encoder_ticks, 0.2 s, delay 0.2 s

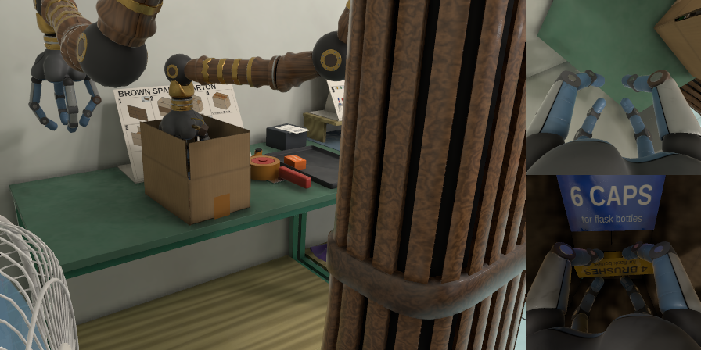R joints -17 22 -13 67 5 -88 -15, 644 26 872, 0 0 -100, 72 70 0, 57, tips 0 -38 177, 39 -4 176, -4 39 177, -45 3 177. L joints 25 29 -29 82 15 -103 91, 744 293 1033, 7 -2 -100, -9 -100 1, 50, tips 0 35 179, 35 0 179, 0 -35 179, -35 0 179. Torso joints 628. Base. Camera -439 622 1296, 73 -59 -33, -63 -78 1
1855,2304,1900,2807,2103,1043,1873,57,0,-38,177,39,-4,176,-4,39,177,-45,3,177,2328,2377,1718,2985,2216,872,3079,50,0,35,179,35,0,179,0,-35,179,-35,0,179,628,0,0,2048

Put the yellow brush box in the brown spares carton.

1855,2304,1900,2806,2103,1042,1873,89,0,-54,178,54,-1,179,-1,55,178,-59,0,178,2328,2378,1718,2985,2216,872,3079,51,0,35,179,36,0,179,0,-35,179,-35,0,179,628,0,0,2048
